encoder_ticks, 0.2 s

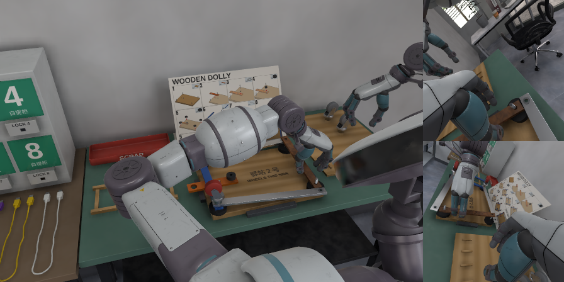R joints 139 70 -95 96 117 -66 -37, 736 -379 164, 0 0 -100, 50 87 0, 39, tips 21 28 153, 30 87 155, 6 87 154. L joints 117 25 -79 107 83 -62 -10, 659 -157 74, 13 0 -99, -3 100 0, 44, tips 21 -26 153, 30 -91 154, 6 -90 154. Torso joints 284. Base. Camera -89 341 771, 80 -19 -57, -25 -97 -3
3625,2850,972,3146,3374,1294,1624,39,21,28,153,30,87,155,6,87,154,3379,2333,1154,3265,2992,1343,1934,44,21,-26,153,30,-91,154,6,-90,154,284,0,0,2048

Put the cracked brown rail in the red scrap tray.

3624,2850,971,3145,3374,1295,1623,39,21,28,153,30,88,155,6,87,154,3370,2334,1147,3261,2986,1352,1927,44,21,-26,153,30,-91,154,6,-90,154,285,0,0,2048
